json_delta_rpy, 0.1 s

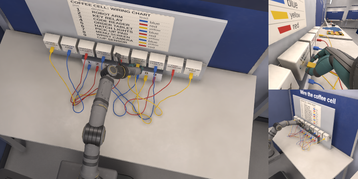R 692 -107 191, 68 -4 -73, -12 -99 -6, 14, tips 13 21 104, 13 58 106, 6 36 61. Base. Camera -45 -228 1755, 36 7 -93, 18 -98 0

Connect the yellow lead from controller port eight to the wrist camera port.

{"arm": {"position": {"x": -4.4, "y": 0.2, "z": -1.6}, "rotation": {"roll": -0.6, "pitch": -1.4, "yaw": 0.9}}}
